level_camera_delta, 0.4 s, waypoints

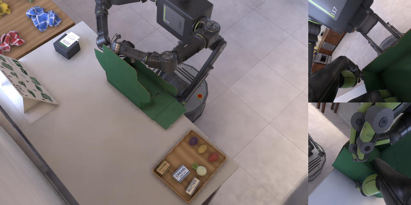R -189 1707 1215, -1 100 -3, 73 -1 -68, 4, tips 16 39 122, 21 58 124, 4 58 124, -13 58 121, -27 57 109. L -143 1612 1258, -21 96 16, -63 0 -78, 0, tips 14 -63 115, 21 -45 123, 4 -46 121, -13 -54 122, -28 -56 109. Base. Camera 2506, 1 87 50, 100 -1 0

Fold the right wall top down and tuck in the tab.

R499510503501501500496t503524489i499488495m500495498r500497499l500499500 L498501501500488500512t501530510i500485503m499485504r500494500l500493500 B500500500
